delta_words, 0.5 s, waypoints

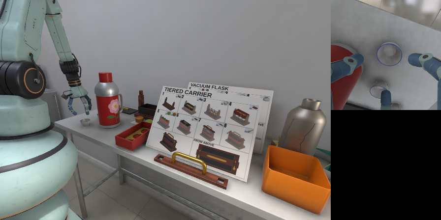R -463 297 822, 13 99 6, -74 5 67, 76, tips 0 -46 146, 40 23 147, -40 23 147. Base. Camera 1238, 1 32 95, 100 -3 0

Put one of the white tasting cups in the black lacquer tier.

R left 3 down 57 near 1 tipaway 0 close 10t500505500i496497500m504497500 B500500500
